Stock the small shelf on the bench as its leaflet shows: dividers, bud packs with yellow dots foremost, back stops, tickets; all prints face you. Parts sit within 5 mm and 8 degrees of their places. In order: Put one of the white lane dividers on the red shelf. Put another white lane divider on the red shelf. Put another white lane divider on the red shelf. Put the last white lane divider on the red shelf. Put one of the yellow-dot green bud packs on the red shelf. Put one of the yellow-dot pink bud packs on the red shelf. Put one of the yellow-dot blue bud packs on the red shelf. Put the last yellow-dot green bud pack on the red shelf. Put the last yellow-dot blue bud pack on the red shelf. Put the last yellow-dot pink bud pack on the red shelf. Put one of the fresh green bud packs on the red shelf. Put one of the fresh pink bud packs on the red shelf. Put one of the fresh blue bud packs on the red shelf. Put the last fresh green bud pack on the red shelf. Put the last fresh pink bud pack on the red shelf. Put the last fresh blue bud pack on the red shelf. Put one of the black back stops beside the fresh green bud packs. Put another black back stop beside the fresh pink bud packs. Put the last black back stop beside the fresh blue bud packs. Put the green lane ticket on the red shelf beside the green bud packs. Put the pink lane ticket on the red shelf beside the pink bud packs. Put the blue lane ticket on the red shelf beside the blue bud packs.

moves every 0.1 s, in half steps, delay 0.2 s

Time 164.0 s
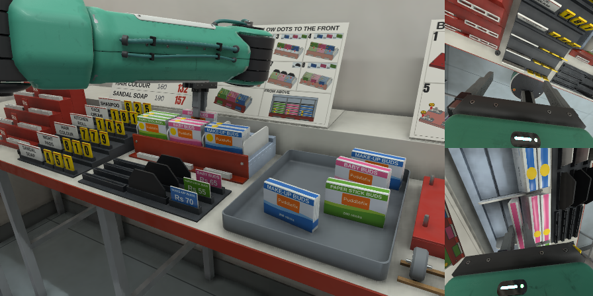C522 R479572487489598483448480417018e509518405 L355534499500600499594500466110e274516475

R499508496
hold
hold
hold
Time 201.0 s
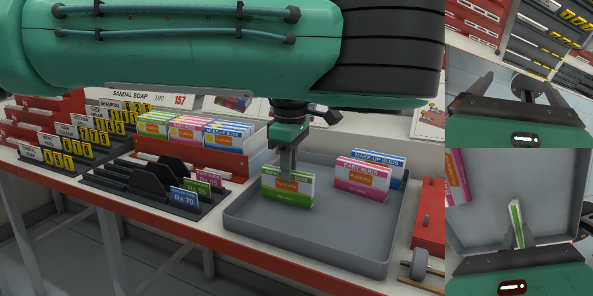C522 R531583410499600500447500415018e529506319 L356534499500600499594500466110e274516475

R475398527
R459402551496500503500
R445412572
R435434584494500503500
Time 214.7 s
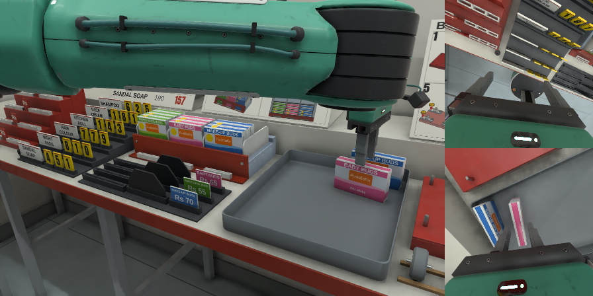C522 R574580417500600500431500428038e532510334 L356534499500600499594500466110e274516475

hold
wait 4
R498502498
R498508498
R498516498
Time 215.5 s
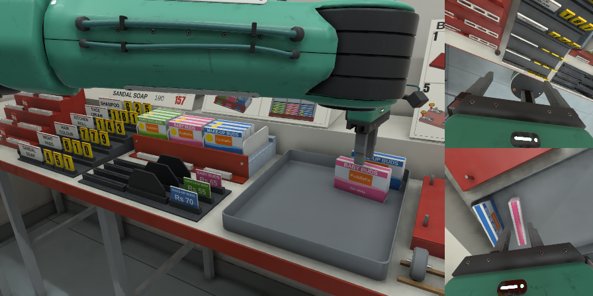C522 R574580417500600500431500428038e532510334 L356534499500600500594500466110e274516475

R498522498
R498522498
R498518498
R496508499
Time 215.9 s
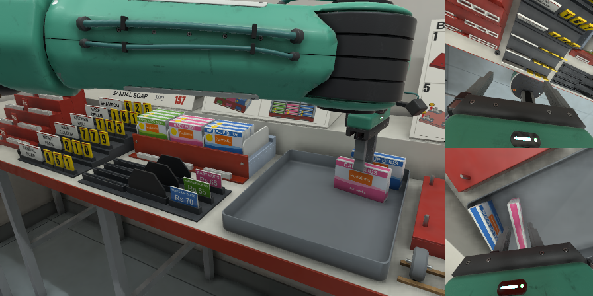C522 R574585417500600500431500428038e532511335 L356534499500600500594500466110e274516475

hold
hold
hold
R500498498500498500477
hold
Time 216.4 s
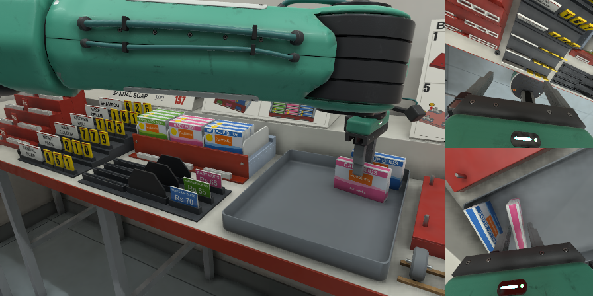C522 R574586417500600500431500428038e532512335 L356534499500600500594500466110e274516475

hold
hold
R498488498
R496472499
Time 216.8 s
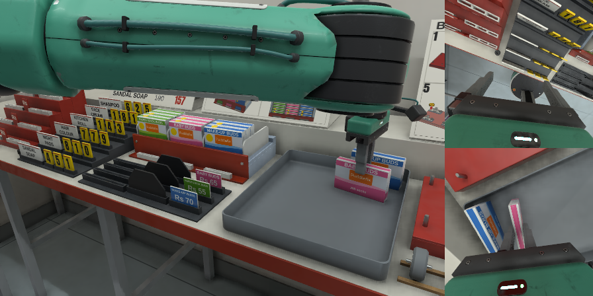C522 R574586417500600500431500427018e532512335 L356534499500600500594500466110e274516475

R496446501500500498496
R494418501
R483398509498500500500e503474506
R464392525498498502500e504478520
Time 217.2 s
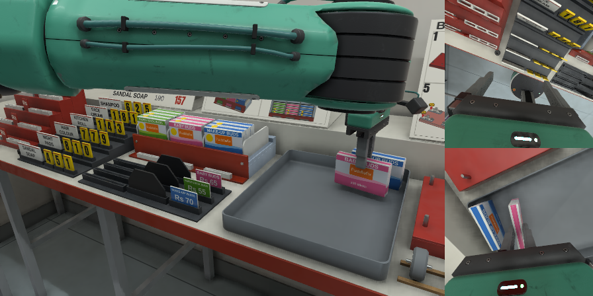C522 R574579417500600500431500427018e532509333 L356534499500600499594500466110e274516475

R442400546496496503500
R422418560497496505500
R412444570497494505500
R410470573495494505500
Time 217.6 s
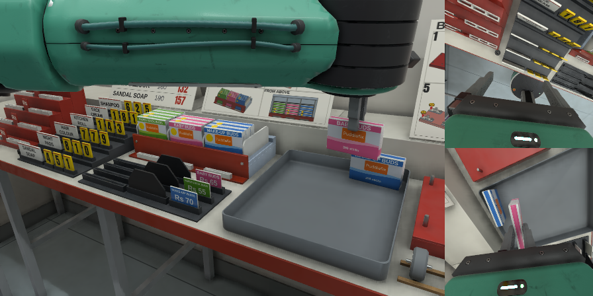C522 R565558424499600498432498426018e532506339 L356533498500600500594500466110e274516475

R409488575494494503500
R409496575496494503500
R408498573497494505500
R408498573497494505500
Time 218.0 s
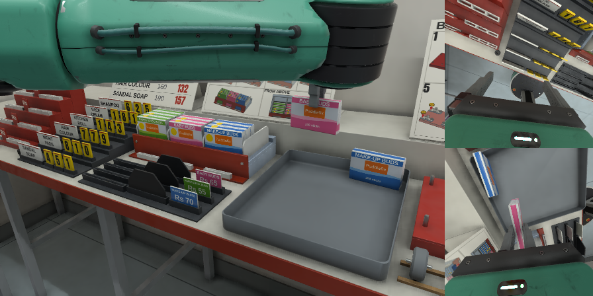C522 R547553440497600495436494424018e532507352 L356534499500600499594500466110e274516475

R410498573497494505500
R411498575497494505500e479504590
R411496575494496503500e473500593
R410496573496496503500e469500594
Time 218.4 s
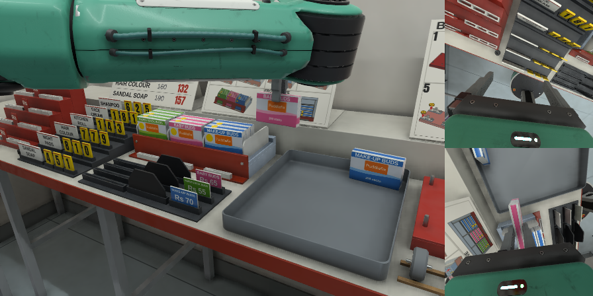C522 R528553456494599492439490421018e529509369 L356534499500600500594500466110e274516475

R408498573497494505500
R410498571497494505500
R410496573496494503500
R412496572496494503500
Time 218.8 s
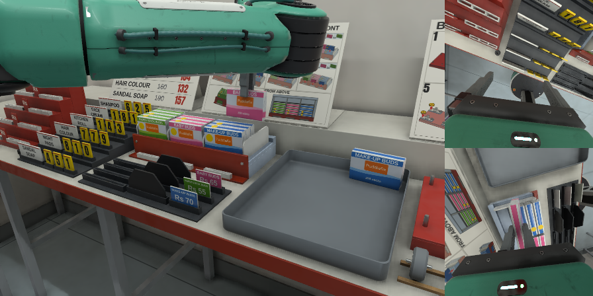C522 R509553472491599488443485419018e522509388 L355534499500600499594500466110e274516475

R417498567496494503500
R426498559496496503500
R442498546498496502500
R459496530
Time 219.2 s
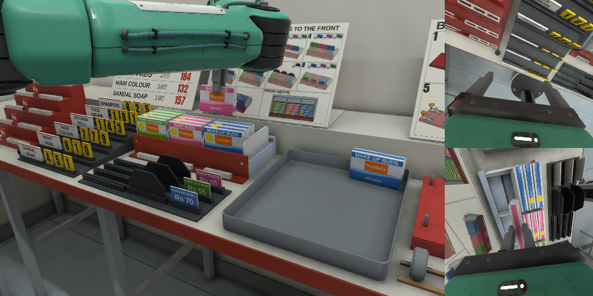C522 R491553487490598484446481418018e511509405 L355534499500600499594500466110e274516475

R479504516
R491518506
R498528498
R500530498
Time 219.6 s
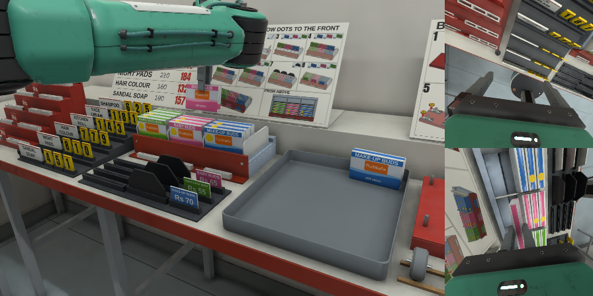C522 R484554493489598484448480417018e506510410 L355534499500600499594500466110e274516475

R499522496
hold
hold
hold
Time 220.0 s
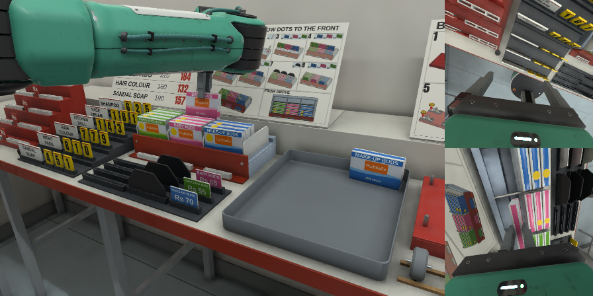C522 R483559493489598484448480417018e506512410 L355534499500600499594500466110e274516475

hold
R502498498
hold
R502498498
hold
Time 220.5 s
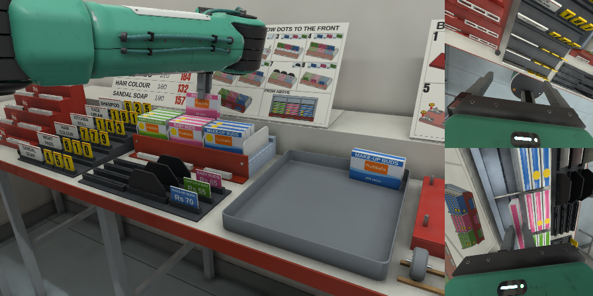C522 R484559493489598484448480417018e506512410 L355534499500600499594500466110e274516475

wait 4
R501500494498500500500
R503504493
R501514494
R499524496
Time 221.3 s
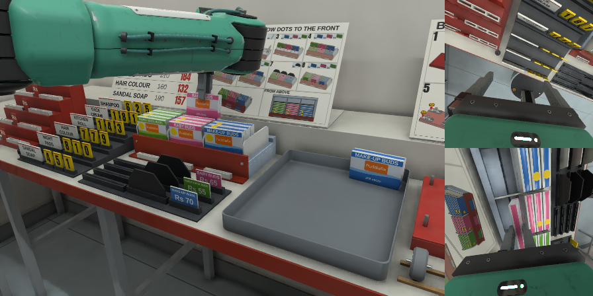C522 R484560493489598483448480417018e506512410 L355534499500600499594500466110e274516475

R499536496
R499542496
R497540494500500498500
R497532494
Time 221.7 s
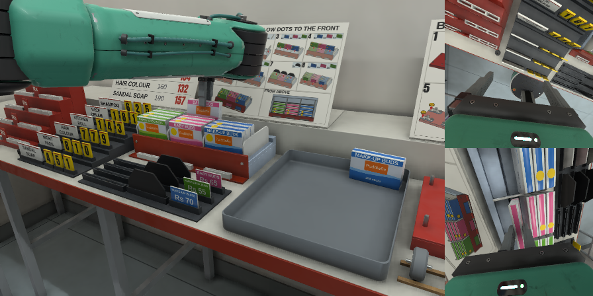C522 R484567492489598483448479417018e506516409 L355534499500600499594500466110e274516475

R495524495
R497516494
R497510496
R499508496
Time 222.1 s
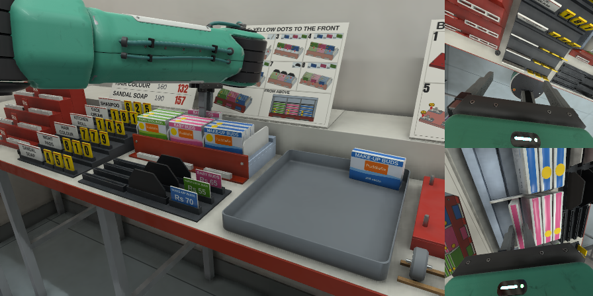C522 R483573492490598482448480417018e506518409 L355534499500600499594500466110e274516475

hold
hold
hold
R500498498500500500515
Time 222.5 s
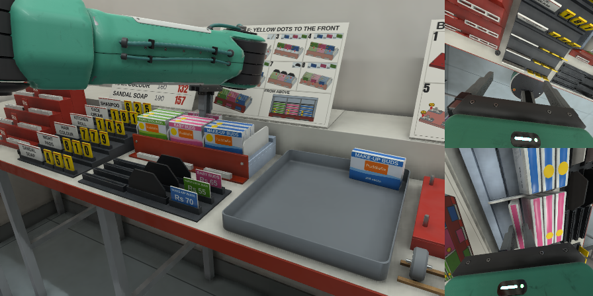C522 R483574492490598483448480417018e506519409 L355534499500600499594500466110e274516475

R500498498500500500509
hold
hold
R500490498
R500478500
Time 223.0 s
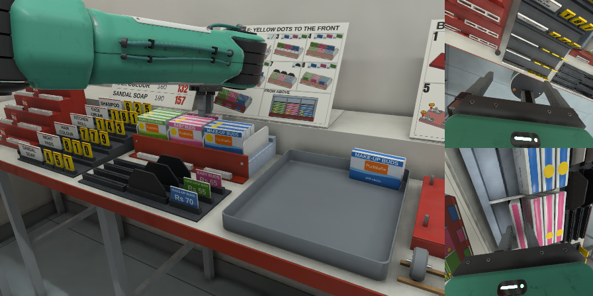C522 R483574492490598482448480417027e506519409 L355534499500600499594500466110e274516475

R506468499
R515464493
R533472481
R552486465
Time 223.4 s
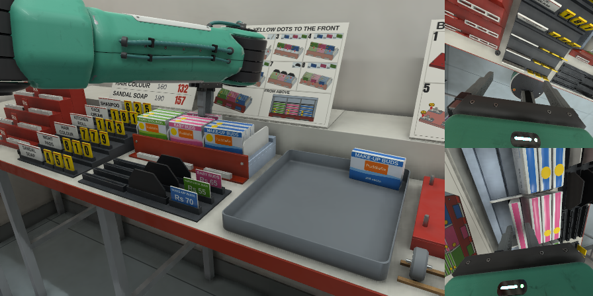C522 R484570492490598482448480417027e507516408 L355534499500600499594500466110e274516475

R561496459
R561498459
R549498468
R532498477
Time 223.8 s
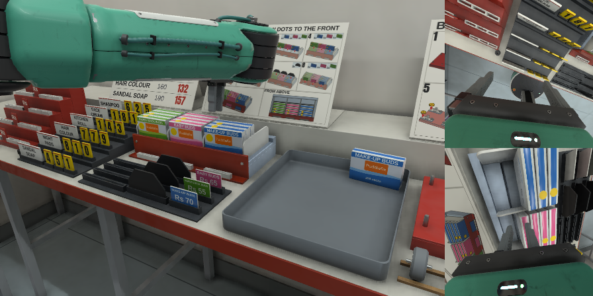C522 R495567485490598483448480417027e513515401 L355534499500600499594500466110e274516475

R516508487
R505524495
R502540498
R500548498
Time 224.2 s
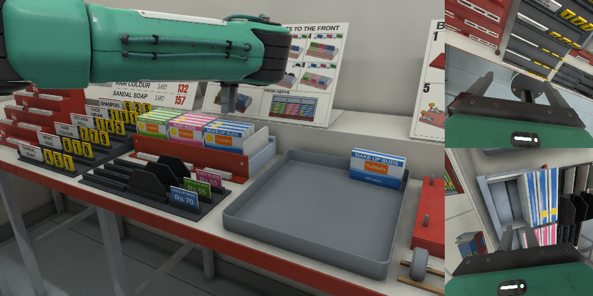C522 R501569482490598482448480417027e515516397 L355534499500600499594500466110e274516475

R498548498
R498540498
R498526498
R494510501
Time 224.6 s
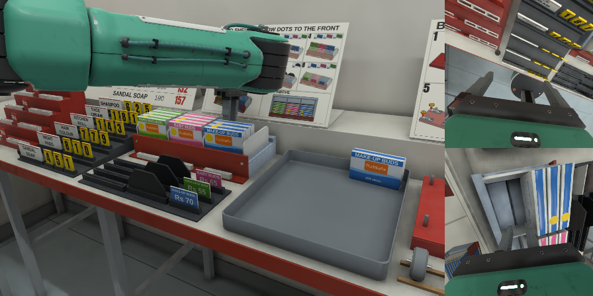C522 R501579482490598482448479417027e514520398 L355534499500600499594500466110e274516475

R492500502
R492496502
R494498501
R494498501
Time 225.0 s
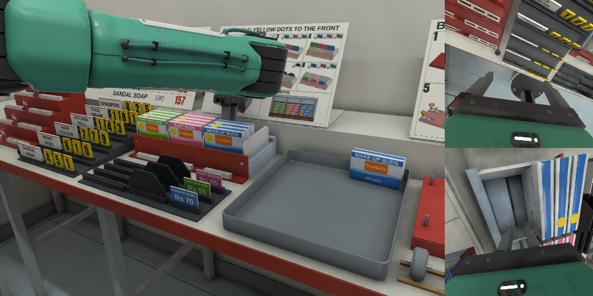C522 R500581482490598482448479417027e513521398 L355534499500600499594500466110e274516475

R496498501
hold
R500494498
R503486495
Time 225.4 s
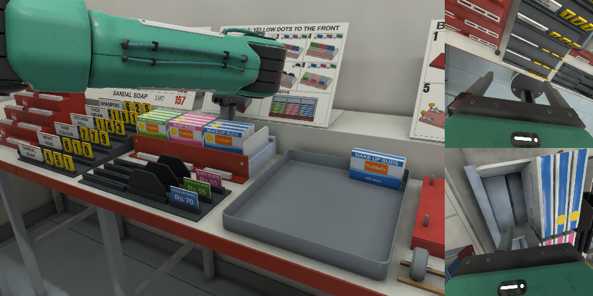C522 R499581483490598482448480417027e513521399 L355534499500600499594500466110e274516475

R505468493
R505444493
R503444495
R499468496
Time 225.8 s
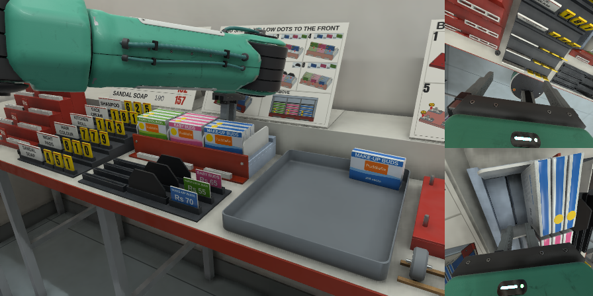C522 R500577482490598482448480417027e514519398 L355534499500600499594500466110e274516475

R498492498
hold
R500498498
R503492495500500500511
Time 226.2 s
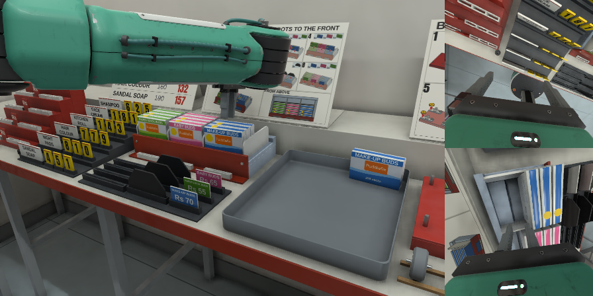C522 R500571482490598482448480417027e515517398 L355534499500600499594500466110e274516475

R509484492
R525482481502500498500
R550488466504502497500
R572494453506504497500
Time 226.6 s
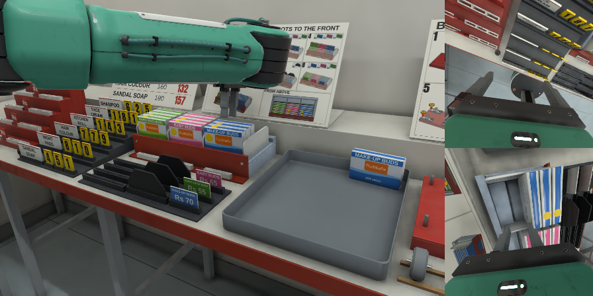C522 R502570481490598482448480417038e516516396 L355534499500600499594500466110e274516475

R587498444506504497500
R590500442506504497500
R590500442506504497500
R592498439506504497500
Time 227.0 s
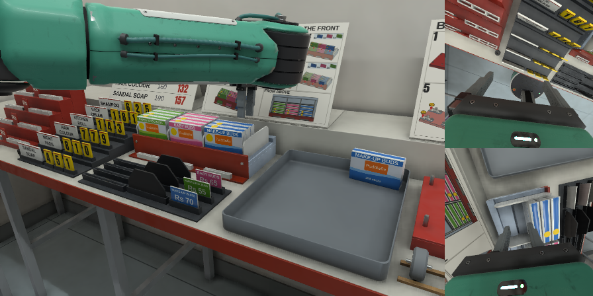C522 R518569471492599486445484418038e523515383 L355534499500600499594500466110e274516475

R592498439506504497500
R592498441505504495500
R590496442505504495500
R590496442506504497500
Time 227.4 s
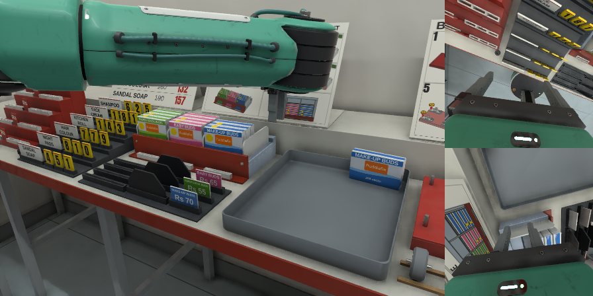C522 R538569459493599490443488419038e528514370 L355534499500600499594500466110e274516475

R592498441506504497500
R592498441503504495500
R590498442505504495500
R588498442505504495500
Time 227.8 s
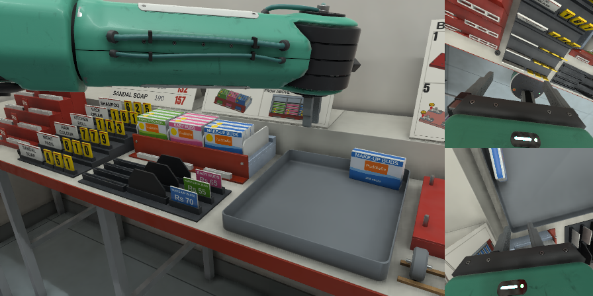C522 R558569447495600494440493420038e530512360 L356534499500600500594500466110e274516475

R588498442505504495500
R581496447505504495500
R570496454
R552500465504502497500
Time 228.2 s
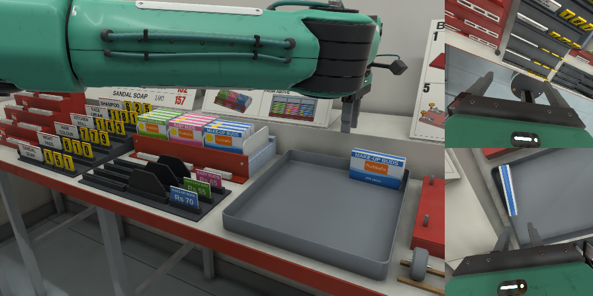C522 R577569435498600498438497422038e531511354 L356534499500600500594500466110e274516475

R532504477
R516520487
R505542495500500498500
R500550498
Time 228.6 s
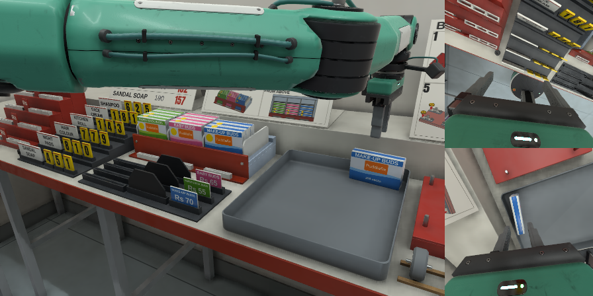C522 R588570429499600500437499423038e531512354 L356534499500600500594500466110e274516475

R498538498
R496518499
R496504499
hold
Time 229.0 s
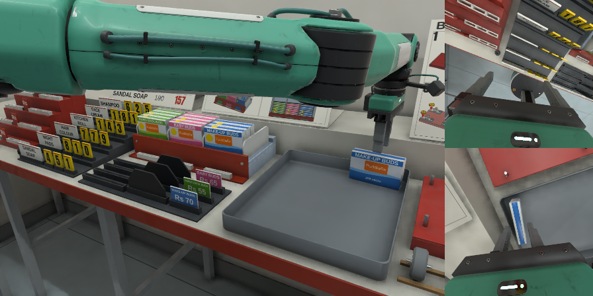C522 R588580429500600500437499423038e531515355 L356534499500600499594500466110e274516475

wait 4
R496496499
hold
R496496499
hold
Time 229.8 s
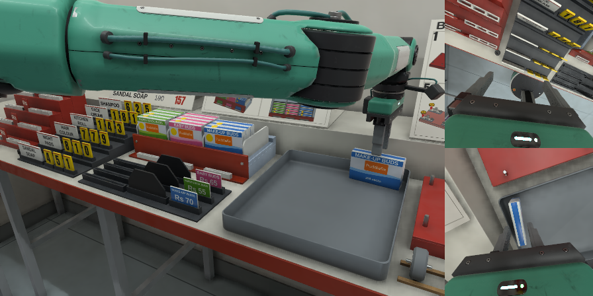C522 R588580429500600500437500423038e531515355 L356534499500600500594500466110e274516475

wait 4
R498500498
R498506500500502498500
R496516501
R496522499
R498522498e498502513
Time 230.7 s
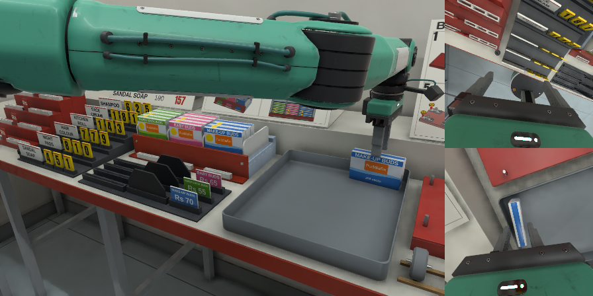C522 R588582429500600500436500423038e531515355 L356534499500600500594500466110e274516475

R498518498
R498508498
hold
hold
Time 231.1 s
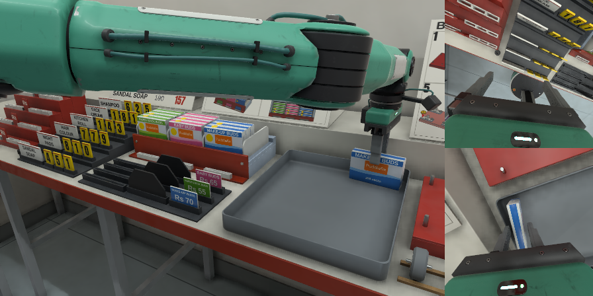C522 R588586429501600499436500423038e531516355 L356534499500600499594500466110e274516475

R498496498500500500477
hold
hold
hold
R496496499
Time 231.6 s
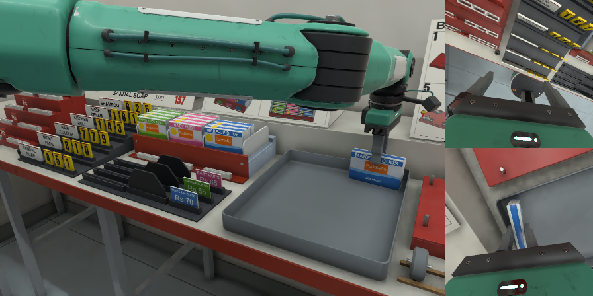C522 R588586429500600499436500423020e531516356 L356534499500600500594500466110e274516475

R496482499
R498462498502500500496
R496432499
R490408502500498500500
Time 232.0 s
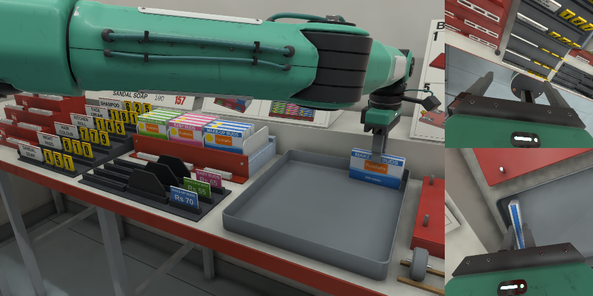C522 R588584429500600499436500423018e531515355 L356534499500600499594500466110e274516475

R474394513498498500500
R452396526496498503500
R426412541495496505500
R410432552495496505500
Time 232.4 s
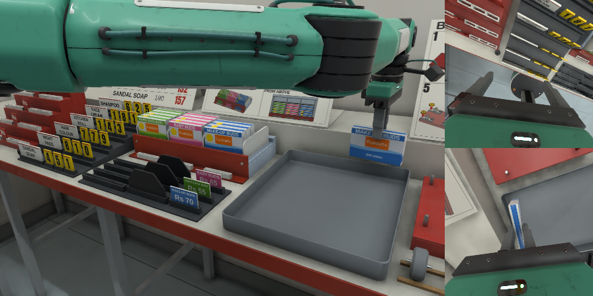C522 R584565431500600500437500423018e532509353 L356533498500600500594500466110e274516475

R401458558495496505500
R401482558493496505500
R402494560493494505500
R400498560495494505500
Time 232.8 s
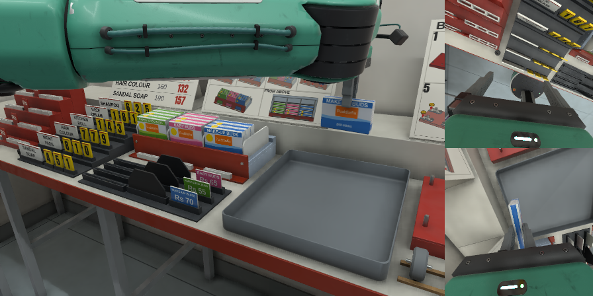C522 R566554442497600496439495421018e531507359 L356534499500600499594500466110e274516475

R401498558495496505500
R401496558495496505500
R401496558495494505500
R401498558495494505500
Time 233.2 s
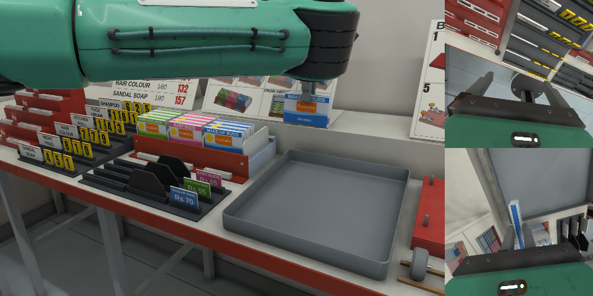C522 R546554455494599491442489419018e529508370 L356534499500600499594500466110e274516475

R403498558494496503500
R405496555494496503500
R412496552495496505500e470496565
R427496543495496505500e471494559
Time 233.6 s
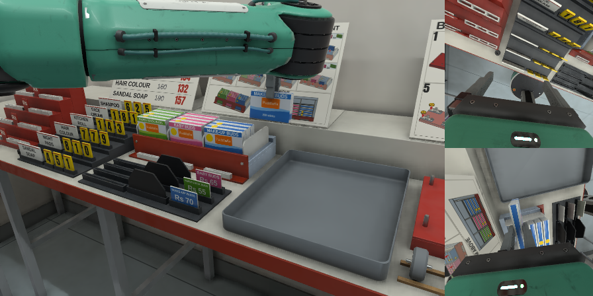C522 R525554467492599486445484418018e524510383 L356534499500600500594500466110e274516475

R449496528e477500547
R469500516
R485510507
R494518501
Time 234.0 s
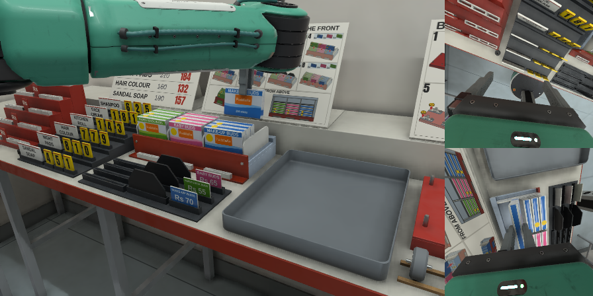C522 R512553476490598483447480417018e519509392 L355534499500600499594500466110e274516475

R498524498
R500522498
R500512498500498500500
hold
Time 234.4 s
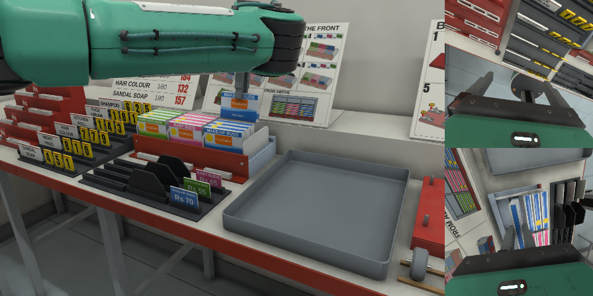C522 R510558477490598483448480417018e519511392 L355534499500600499594500466110e274516475

hold
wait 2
R499498496
R499500496
hold
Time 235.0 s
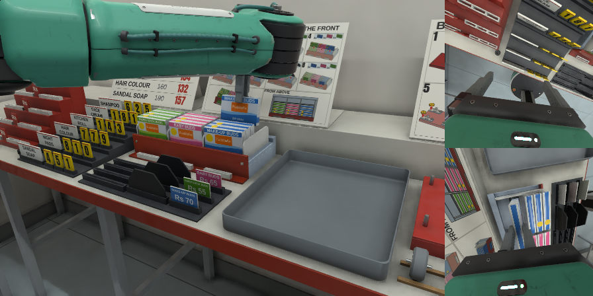C522 R511559477490598483448480417018e519511392 L355534499500600499594500466110e274516475

R500498498
hold
hold
hold
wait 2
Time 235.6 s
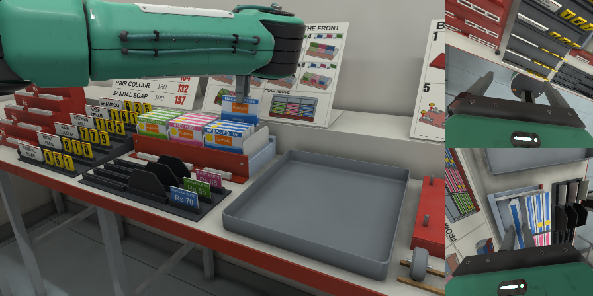C522 R511559476490598483448480417018e519512392 L355534499500600499594500466110e274516475

R497510496500502500500
R497526494
R499540494
R499544496
R497542494
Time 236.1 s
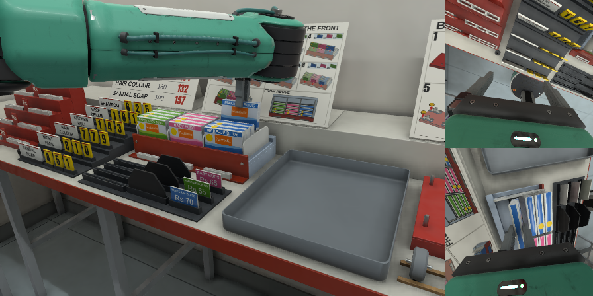C522 R510564476489598483448480417018e519514391 L355534499500600499594500466110e274516475

R495534495
R497522494
R497516494
R497512496
